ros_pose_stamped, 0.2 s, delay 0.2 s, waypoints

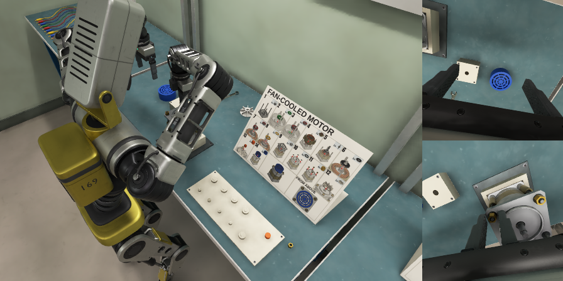R 377 110 178, 0 0 -100, -17 -98 0, 21. L 352 334 226, 0 -1 -100, 0 100 -1, 110. Base. Camera -79 -614 863, 43 53 -73, 77 -64 0
right_pose: {position: {x: 0.3774, y: 0.1098, z: 0.1783}, orientation: {x: -0.996, y: 0.087, z: 0.002, w: 0.001}}
right_gripper: {position: 0.0213}
left_pose: {position: {x: 0.3519, y: 0.3335, z: 0.2262}, orientation: {x: 0.001, y: 1.000, z: -0.003, w: 0.001}}
left_gripper: {position: 0.1100}
base: {forward: 0.0000, left: 0.0000, turn_left: 0.000}

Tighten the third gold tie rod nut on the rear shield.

right_pose: {position: {x: 0.3781, y: 0.1100, z: 0.1787}, orientation: {x: -0.933, y: -0.361, z: 0.000, w: -0.001}}
left_pose: {position: {x: 0.3522, y: 0.3336, z: 0.2257}, orientation: {x: 0.000, y: 1.000, z: -0.001, w: 0.001}}
base: {forward: -0.0005, left: 0.0000, turn_left: 0.000}
